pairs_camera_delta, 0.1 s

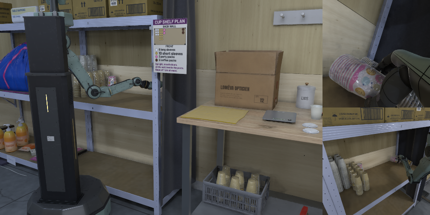R 16 -117 2355, 47 68 56, 86 -49 -13, 70, tips 19 13 149, 27 105 150, 5 99 150, -17 98 145. Base. Camera 1326, -1 -97 -23

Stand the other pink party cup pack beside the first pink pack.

position x=-13 y=-28 z=-4 rotation rx=-1.3 ry=-2.5 rz=-1.7 grip=-15 thumb thumb_x=+4 thumb_y=+39 thumb_z=-8 index index_x=+0 index_y=-25 index_z=-2 middle middle_x=+0 middle_y=-16 middle_z=-3 ring ring_x=+1 ring_y=-3 ring_z=+0 | base forward=+0 left=+0 turn_left=+0.0
